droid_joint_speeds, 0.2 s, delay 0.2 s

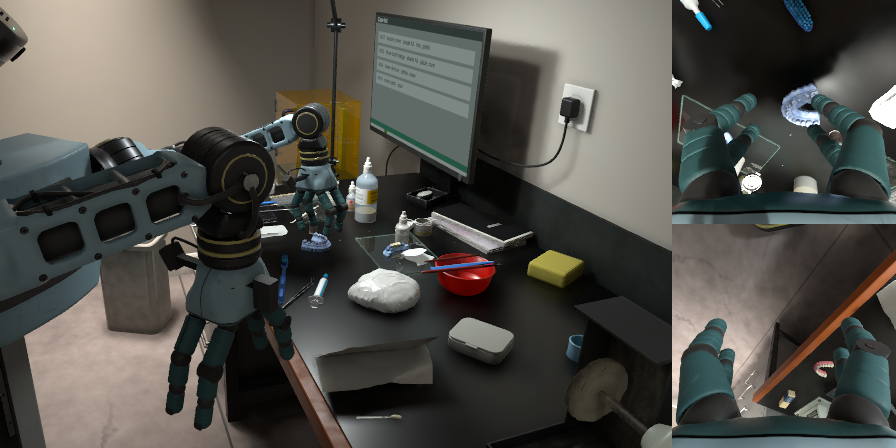R joints 110 22 -91 81 108 -100 -20, 488 -61 166, 0 0 -100, 15 99 0, 112, tips 19 -66 131, 19 66 131, -19 66 131, -19 -66 131. L joints -49 61 74 107 81 -108 -28, 291 568 61, 13 -4 -99, -94 30 -13, 54, tips 19 35 131, 19 -35 131, -19 -35 131, -19 35 131. Torso joints 498. Camera 780 -491 549, -36 85 -38, 91 40 3

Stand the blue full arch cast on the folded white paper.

[0.00, 0.00, 0.00, -0.01, 0.00, 0.00, 0.00, 0.00, 0.000, 0.000, 0.000, 0.000, 0.000, 0.000, 0.000, 0.000, 0.000, 0.000, 0.000, 0.000, -0.10, 0.03, 0.07, -0.04, 0.04, 0.03, -0.02, 0.51, 0.000, 0.000, 0.000, 0.000, 0.000, 0.000, 0.000, 0.000, 0.000, 0.000, 0.000, 0.000, -0.002]
